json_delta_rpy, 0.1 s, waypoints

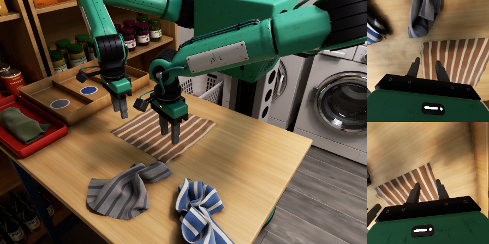R 578 -108 72, 0 1 -100, -20 -98 -1, 42. L 566 100 73, 0 0 -100, -20 -98 0, 42. Base. Camera 995 529 551, -61 -54 -58, -66 75 -1

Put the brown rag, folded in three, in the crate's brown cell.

{"right": {"position": {"x": -6.5, "y": -1.5, "z": 4.4}, "rotation": {"roll": -0.2, "pitch": 0.2, "yaw": -4.3}}, "left": {"position": {"x": -6.7, "y": 0.2, "z": 4.0}, "rotation": {"roll": 0.0, "pitch": 0.0, "yaw": -4.1}}, "base": {"forward": -0.1, "left": -0.2, "turn_left": 0.0}}
